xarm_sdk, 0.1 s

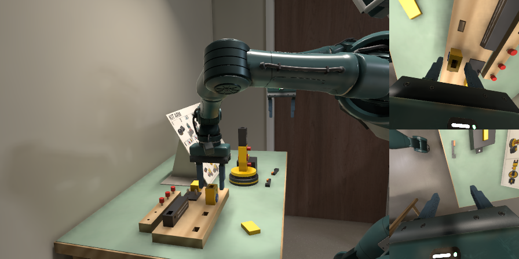R 432 -269 981, 0 0 -100, 95 31 0, 74. L 463 228 841, 0 0 -100, 95 32 0, 52. Base. Camera 3 922 1164, 58 -79 -18, -81 -58 -5
right.set_servo_cartesian([431.5, -269.4, 981.2, 179.9, 0.1, 107.8])
right.set_gripper_position(570)
left.set_servo_cartesian([462.5, 227.9, 840.8, 180.0, 0.2, 108.4])
left.set_gripper_position(398)
base.move(0.0, 0.0, 0.0)

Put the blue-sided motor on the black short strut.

right.set_servo_cartesian([431.6, -269.4, 981.2, 179.9, 0.1, 107.8])
left.set_servo_cartesian([462.9, 228.5, 830.1, 179.9, 0.3, 108.4])
base.move(0.1, 0.0, 0.0)
